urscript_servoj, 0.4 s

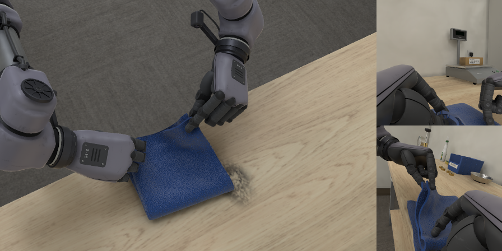R joints 14 -2 84 49 -82 -43, 488 -84 30, -19 40 -89, 64 75 20, 9, tips 15 29 124, 22 63 126, 5 43 74, -11 40 66, -27 38 60. L joints -1 -9 97 57 -48 -30, 508 30 70, 22 -73 -64, -88 13 -45, 0, tips 13 -39 126, 21 -54 127, 5 -45 63, -12 -43 55, -28 -40 51. Torso joints 613. Base. Camera 833 -185 740, -42 27 -87, 46 89 5
servoj([0.2477, -0.0340, 1.4739, 0.8567, -1.4332, -0.7527]) # right
rq_move(230) # right
set_thumb([0.015, 0.029, 0.124]) # right
set_index([0.022, 0.063, 0.126]) # right
set_middle([0.005, 0.043, 0.074]) # right
set_ring([-0.011, 0.040, 0.066]) # right
set_little([-0.027, 0.038, 0.060]) # right
servoj([-0.0183, -0.1545, 1.6878, 0.9898, -0.8388, -0.5154]) # left
rq_move(255) # left
set_thumb([0.013, -0.039, 0.126]) # left
set_index([0.021, -0.054, 0.127]) # left
set_middle([0.005, -0.045, 0.063]) # left
set_ring([-0.012, -0.043, 0.055]) # left
set_little([-0.028, -0.040, 0.051]) # left
set_torso([0.613])
set_base([0.000, 0.000, 0.0000])

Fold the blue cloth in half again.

servoj([0.2524, -0.0282, 1.4652, 0.8582, -1.4274, -0.7614]) # right
rq_move(255) # right
set_thumb([0.015, 0.035, 0.124]) # right
set_index([0.021, 0.053, 0.125]) # right
set_ring([-0.012, 0.040, 0.066]) # right
set_thumb([0.016, -0.056, 0.120]) # left
set_index([0.019, -0.037, 0.120]) # left
